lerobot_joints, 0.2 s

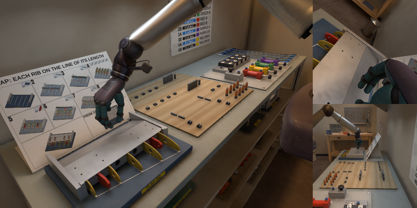R joints 3 59 37 76 7 39 -77, 575 295 106, -1 0 -100, 5 100 0, 18, tips 15 30 124, 24 64 125, 6 63 125, -10 40 66, -21 39 59. Torso joints 767. Base. Camera 77 590 444, 63 -62 -46, -72 -69 -7
{"j1.pos": 2.5, "j2.pos": 58.9, "j3.pos": 36.5, "j4.pos": 75.6, "j5.pos": 7.0, "j6.pos": 39.0, "j7.pos": -76.9, "grip.pos": 19, "thumb_x.pos": 14.9, "thumb_y.pos": 30.5, "thumb_z.pos": 124.1, "index_x.pos": 23.9, "index_y.pos": 63.9, "index_z.pos": 125.3, "middle_x.pos": 6.2, "middle_y.pos": 62.9, "middle_z.pos": 125.2, "ring_x.pos": -9.9, "ring_y.pos": 40.3, "ring_z.pos": 66.4, "little_x.pos": -21.5, "little_y.pos": 39.3, "little_z.pos": 59.4, "t1.pos": 766.8, "forward.pos": 0.0, "left.pos": 0.0, "turn_left.pos": 0.0}

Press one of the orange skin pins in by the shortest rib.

{"j1.pos": 10.7, "j2.pos": 53.6, "j3.pos": 36.8, "j4.pos": 86.7, "j5.pos": 9.9, "j6.pos": 31.1, "j7.pos": -75.4, "grip.pos": 19, "thumb_x.pos": 15.0, "thumb_y.pos": 31.1, "thumb_z.pos": 124.2, "index_x.pos": 23.6, "index_y.pos": 63.8, "index_z.pos": 125.3, "middle_x.pos": 6.2, "middle_y.pos": 63.9, "middle_z.pos": 125.2, "ring_x.pos": -9.9, "ring_y.pos": 40.2, "ring_z.pos": 66.1, "little_x.pos": -21.3, "little_y.pos": 39.3, "little_z.pos": 59.5, "t1.pos": 766.8, "forward.pos": 0.2, "left.pos": 0.1, "turn_left.pos": 0.0}
